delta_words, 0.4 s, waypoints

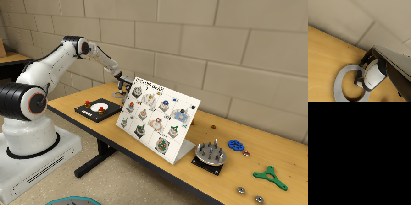R -195 569 1319, 0 100 1, 79 -1 61, 3, tips 23 48 153, 26 84 154, 9 62 93, -14 58 83, -30 58 75. Base. Camera 565, 2 43 90, 100 -5 0

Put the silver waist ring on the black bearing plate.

R up 8 near 3 tipnear 1 close 3t503515494i503486494m500502496r499502496l500501497 B500500500
